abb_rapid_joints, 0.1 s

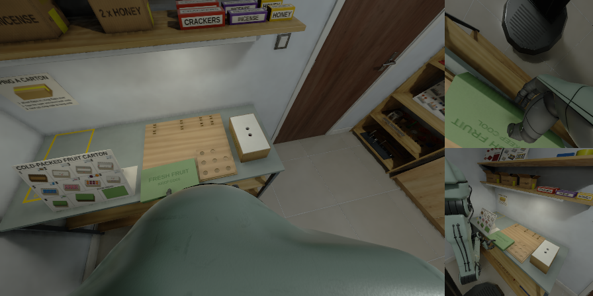R joints -62 -18 116 -28 -80 -122, 375 218 33, 94 6 -35, -35 -2 -94, 50, tips 20 22 148, 30 91 150, 8 91 149, -13 48 80. Torso joints 682. Base. Head -12 57. Camera 98 -14 869, 53 -11 -84, -20 -98 0
MoveAbsJ [-61.7,-17.7,115.8,-27.5,-80.2,-121.6], vmax, fine, tool0;
g_MoveTo 50.3;
Set_thumb [19.6,21.8,148.4];
Set_index [30.5,91.1,149.9];
Set_middle [8.2,91.3,149.3];
Set_ring [-13.4,48.4,80.0];
Set_torso [682.2];
Set_base [0.0,0.0,0.0];
Set_head [-11.6,57.3];

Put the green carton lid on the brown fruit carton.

MoveAbsJ [-61.3,-17.6,115.8,-27.4,-80.0,-122.0], vmax, fine, tool0;
g_MoveTo 50.4;
Set_thumb [19.8,21.6,148.3];
Set_index [30.4,91.2,149.8];
Set_middle [8.1,91.4,149.2];
Set_head [-11.7,57.2];
